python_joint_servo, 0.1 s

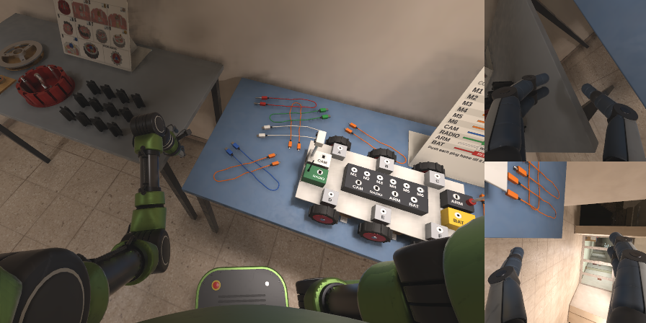R joints 88 -12 128 0 -88 0, 95 -686 992, 3 -93 -37, 1 -37 93, 126, tips 0 -75 146, 12 74 147, -12 74 147. L joints 5 12 95 15 -104 19, 633 237 897, 66 3 -75, -67 -42 -61, 49, tips 0 34 145, 12 -32 147, -12 -32 147. Torso joints 658. Base. Head -1 60. Camera 99 -2 1647, 50 -1 -87, -3 -100 0
right.servo_j([1.543, -0.208, 2.232, 0.000, -1.532, -0.003])
right.gripper.move(0.126)
right.move_thumb(0.000, -0.075, 0.146)
right.move_index(0.012, 0.074, 0.147)
right.move_middle(-0.012, 0.074, 0.147)
left.servo_j([0.087, 0.213, 1.663, 0.263, -1.814, 0.333])
left.gripper.move(0.049)
left.move_thumb(0.000, 0.034, 0.145)
left.move_index(0.012, -0.032, 0.147)
left.move_middle(-0.012, -0.032, 0.147)
torso.move(0.658)
base.move(0.000, 0.000, 0.000)
head.move(-0.026, 1.047)

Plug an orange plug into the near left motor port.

left.servo_j([0.016, 0.297, 1.536, 0.428, -1.871, 0.237])
left.move_index(0.012, -0.033, 0.147)
left.move_middle(-0.012, -0.033, 0.147)
